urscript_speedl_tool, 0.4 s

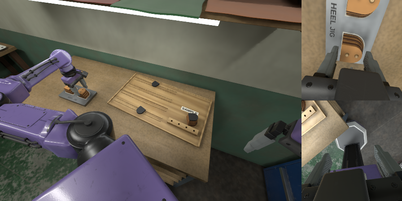R 254 269 51, 0 100 0, 64 0 -77, 94. L -421 531 515, 1 100 2, 37 -2 93, 57. Base. Head 50 51. Camera 597, 0 78 63, 100 0 0

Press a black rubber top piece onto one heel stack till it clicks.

speedl(in_tool([0.000, 0.000, 0.000, 0.00, 0.00, 0.00]), a=5) # right
rq_move(0) # right
speedl(in_tool([-0.045, 0.003, -0.049, 0.00, 0.00, 0.04]), a=5) # left
rq_move(93) # left
set_base([0.000, 0.000, 0.000])
set_head([0.00, 0.00])
